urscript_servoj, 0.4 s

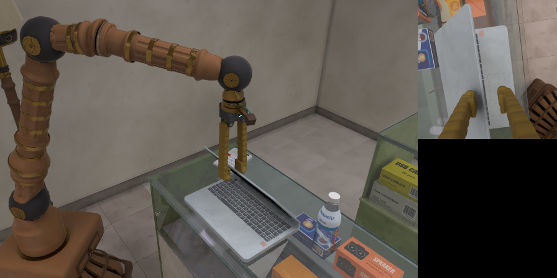R joints 3 17 84 1 78 42, 823 -40 209, 1 1 -100, -71 -71 -1, 40. Camera 904 -937 873, -15 84 -52, 99 16 -1
servoj([0.0541, 0.2996, 1.4727, 0.0127, 1.3612, 0.7278])
rq_move(181)

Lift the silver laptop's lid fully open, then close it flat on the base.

servoj([0.1107, 0.2657, 1.6687, 0.0028, 1.2057, 0.6728])
rq_move(182)
